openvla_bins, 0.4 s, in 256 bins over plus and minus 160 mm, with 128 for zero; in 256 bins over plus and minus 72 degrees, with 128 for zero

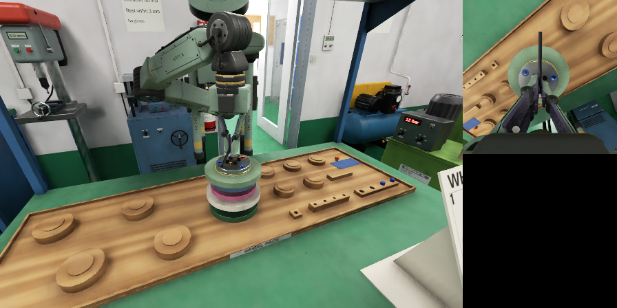R 0 -18 521, 1 89 46, -97 -9 21, 4. Base. Camera 418, -1 -89 -45

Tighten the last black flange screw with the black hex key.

135 130 125 127 48 87 0 128 128 128
